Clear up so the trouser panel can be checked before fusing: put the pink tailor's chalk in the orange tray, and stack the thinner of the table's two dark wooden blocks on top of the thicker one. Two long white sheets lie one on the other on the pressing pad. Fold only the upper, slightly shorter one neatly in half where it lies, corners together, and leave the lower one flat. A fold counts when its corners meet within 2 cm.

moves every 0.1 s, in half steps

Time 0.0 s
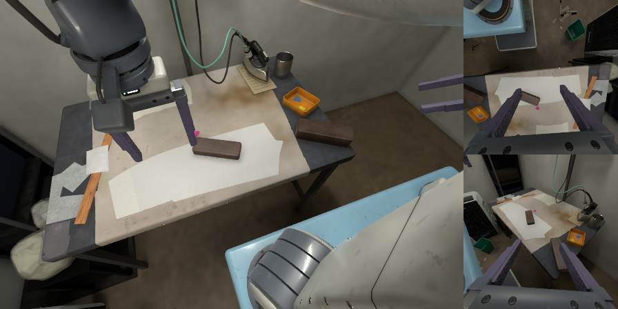C558 R606589342423555532543509590080e618499290 L468572297500600500405500468080e520498247

hold
R500506500 L500506500
R500520500e501518502 L500518500e500518500
R500538500e501536502 L500538500e500536500
R500554500e502552503 L500554500e500550500
R500562500e505556504 L500564500e498554501
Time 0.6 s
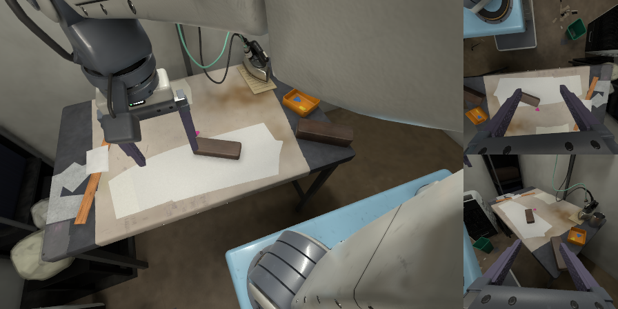C558 R606594342423555532543509590080e618504290 L468578297500600500405500468080e520502247

R500560500e505556504 L500562500e500554500
R500554500e499554498 L500552500e500554500
R500536500e491548491 L500536500e502550499
hold
hold
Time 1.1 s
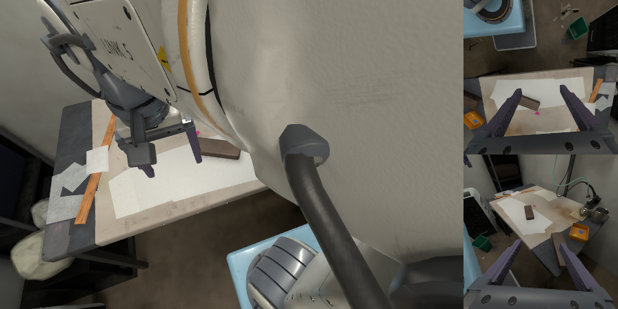C558 R606604342423555532543509590080e618514290 L468587297500600500405500468080e520512247

hold
hold
L496516515498514504500
L494530529496530508497
L490540541494542512500
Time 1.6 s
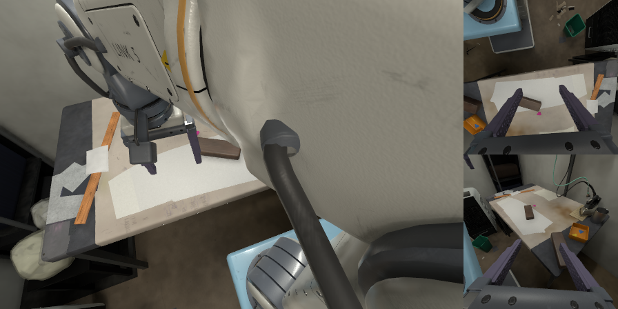C558 R606604342423555532543509590080e618514290 L468590300497600499403497477077e519513248

L490544547493546515500
L491544549494546516500
L491546549493546515497
L491546549493546515507
L489546550493548515500
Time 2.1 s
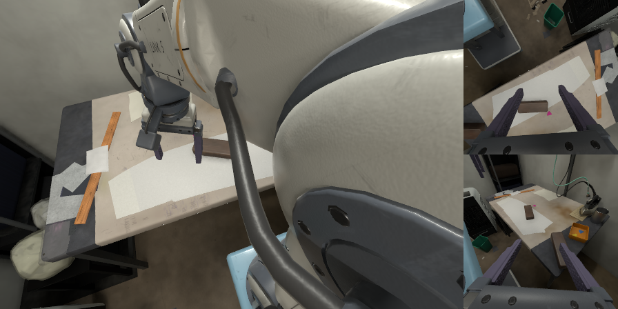C558 R606604342423555532543509590080e618514290 L466599310486599496401486509074e514513254

L489546550493548515500
L489544550495548514500
L489544550495546514500
L490544551496546515496
L490544551494546516500
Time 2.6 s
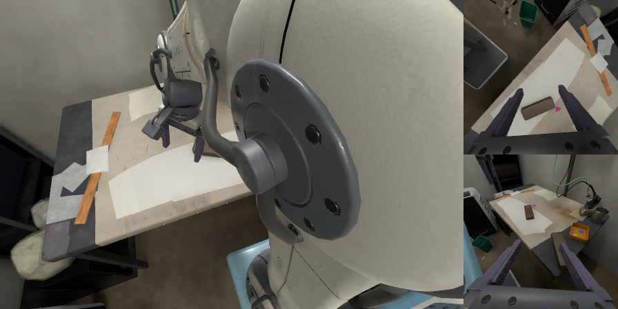C558 R606604342423555532543509590080e618514290 L463608320475597499412478541070e511514262

L490544551494546516495
L490544551493548515500
L490544551493548515500
L490544551493548515500
L492544550493546515497
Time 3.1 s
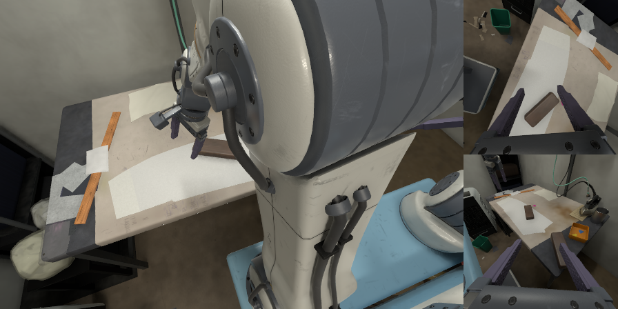C558 R606604342423555532543509590080e618514290 L461617330465594504433472569066e508516271

L492544550493546515500
L491544553495546514500
L491544553495548514500
L491544553495548514497
L493544552493548515507
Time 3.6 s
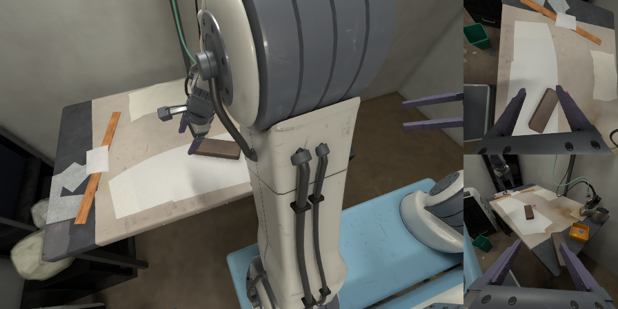C558 R606604342423555532543509590080e618514290 L460626341459590512462471588063e506520281

L494544554493546515500
L493544555493546515500
L493544555493546515497
L493544552493548515507
L494544554495548514500
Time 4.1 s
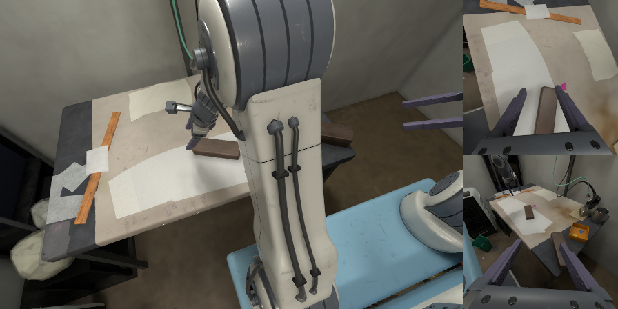C558 R606604342423555532543509590080e618514290 L458635352455587522496474596060e503525291

L494544554495548514500
L494544554495546514497
L494544554493546515500
L494544554493546515497
L494544554493548515500
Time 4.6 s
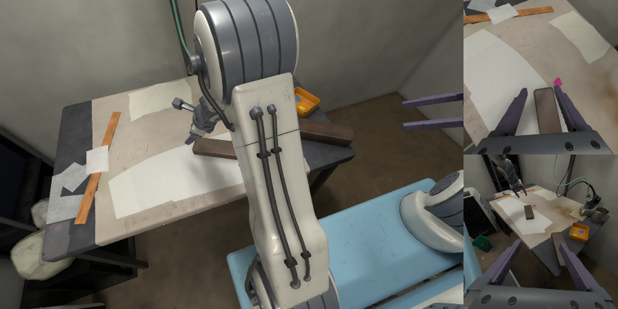C558 R606604342423555532543509590080e618514290 L457645363455583533530479593056e500532300

L496544552495548514500
L496544552495548514500
L496544552493548515497
L496544552493548515507
L495542555494546516500
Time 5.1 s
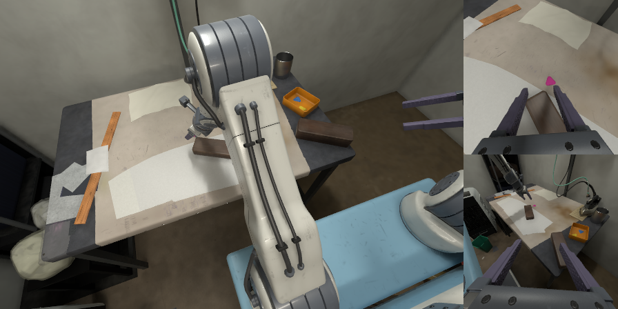C558 R606604342423555532543509590080e618514290 L456654373460581543561488579053e496540307

L497542554493546515500
L497544554493548515497
L496544552495548514507
L496542550495546514500
L499530536497532510500
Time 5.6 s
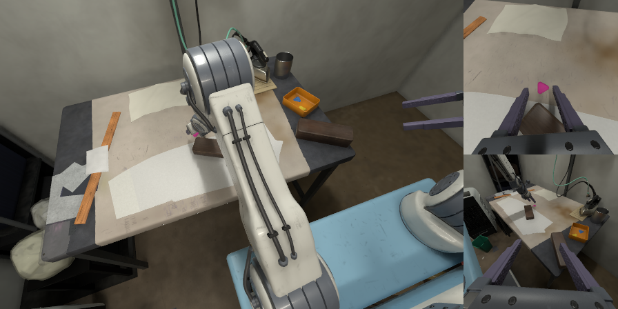C558 R606604342423555532543509590080e618514290 L455663384467579552583498556050e492550313

hold
hold
hold
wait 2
L500500500
hold
